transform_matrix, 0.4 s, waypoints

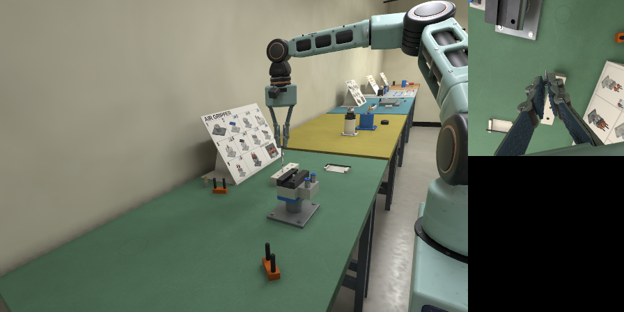R 484 -256 184, 1 -1 -100, 89 46 0, 8. Base. Camera 115 488 400, 58 -76 -30, -80 -59 -8
matrix: -0.459 0.888 0.011 0.484 0.888 0.459 -0.011 -0.256 -0.015 0.004 -1.000 0.184; gripper: 0.008
base: 0.000 0.000 0.000

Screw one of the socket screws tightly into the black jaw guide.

matrix: -0.588 0.809 -0.002 0.401 0.809 0.588 -0.002 -0.140 0.000 -0.003 -1.000 0.228; gripper: 0.000
